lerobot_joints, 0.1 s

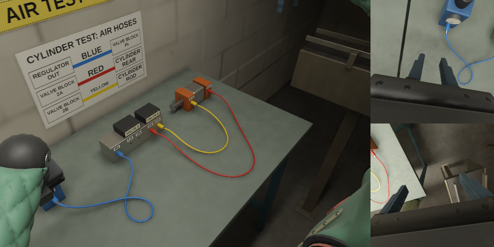R joints 125 65 -99 81 -79 114 -163, 738 -622 376, 0 1 -100, 0 -100 -1, 110. L joints 105 84 -84 122 89 -93 45, 621 505 207, 33 4 -94, 13 -99 0, 33. Torso joints 527. Camera 102 510 783, 57 -50 -65, -66 -75 0
{"right_j1.pos": 125.2, "right_j2.pos": 65.1, "right_j3.pos": -99.2, "right_j4.pos": 80.5, "right_j5.pos": -78.7, "right_j6.pos": 114.2, "right_j7.pos": -163.3, "right_grip.pos": 100, "left_j1.pos": 105.2, "left_j2.pos": 84.2, "left_j3.pos": -84.0, "left_j4.pos": 122.4, "left_j5.pos": 88.7, "left_j6.pos": -92.9, "left_j7.pos": 45.1, "left_grip.pos": 30, "t1.pos": 527.5}

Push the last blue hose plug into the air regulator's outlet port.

{"right_j1.pos": 125.2, "right_j2.pos": 65.0, "right_j3.pos": -99.3, "right_j4.pos": 80.4, "right_j5.pos": -78.7, "right_j6.pos": 114.2, "right_j7.pos": -163.4, "right_grip.pos": 100, "left_j1.pos": 106.3, "left_j2.pos": 85.9, "left_j3.pos": -82.2, "left_j4.pos": 122.9, "left_j5.pos": 90.7, "left_j6.pos": -95.6, "left_j7.pos": 43.9, "left_grip.pos": 30, "t1.pos": 527.5}
